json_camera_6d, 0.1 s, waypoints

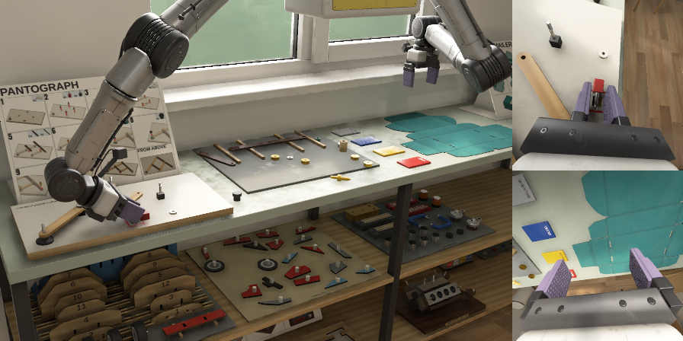R 540 -295 1833, -2 93 38, 87 -17 47, 94. L -271 91 1231, 68 42 60, 50 33 -80, 22. Base. Camera 600, 2 -93 -38
{"right": {"position": [0.540, -0.295, 1.833], "rotation": [-0.500, -0.335, 0.799, 0.866, -0.171, 0.470], "gripper": 0.094}, "left": {"position": [-0.271, 0.091, 1.231], "rotation": [0.538, -0.843, -0.013, 0.502, 0.332, -0.798], "gripper": 0.022}, "base": [0.000, 0.000, 0.000]}

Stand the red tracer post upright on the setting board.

{"right": {"position": [0.540, -0.294, 1.833], "rotation": [-0.498, -0.339, 0.798, 0.867, -0.171, 0.468], "gripper": 0.094}, "left": {"position": [-0.271, 0.090, 1.231], "rotation": [0.539, -0.842, -0.026, 0.490, 0.339, -0.803], "gripper": 0.001}, "base": [0.000, 0.000, 0.000]}
